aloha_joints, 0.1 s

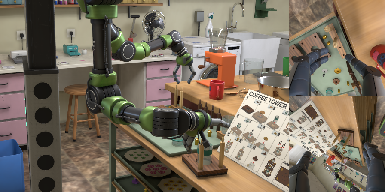R joints 71 -6 104 82 -88 133, 379 -441 226, 57 54 -62, -81 22 -55, 126, tips 0 -75 146, 12 74 147, -12 74 147. L joints 26 30 71 29 -73 132, 655 439 187, -1 -1 -100, 93 -36 0, 41, tips 0 30 145, 12 -29 147, -12 -29 146. Torso joints 710. Base. Camera -198 -1606 725, 28 92 -27, 96 -29 2
[0.449, 0.525, 1.232, 0.515, -1.281, 2.300, 0.33, 0.000, 0.030, 0.145, 0.012, -0.029, 0.147, -0.012, -0.029, 0.146, 1.237, -0.102, 1.818, 1.439, -1.531, 2.317, 1.00, 0.000, -0.075, 0.146, 0.012, 0.074, 0.147, -0.012, 0.074, 0.147, 0.710, 0.000, 0.000, 0.000]

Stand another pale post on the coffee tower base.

[0.460, 0.538, 1.150, 0.524, -1.215, 2.260, 0.33, 0.000, 0.030, 0.145, 0.012, -0.029, 0.147, -0.012, -0.028, 0.146, 1.237, -0.102, 1.818, 1.439, -1.531, 2.317, 1.00, 0.000, -0.075, 0.146, 0.012, 0.074, 0.147, -0.012, 0.074, 0.147, 0.710, 0.000, 0.000, 0.000]
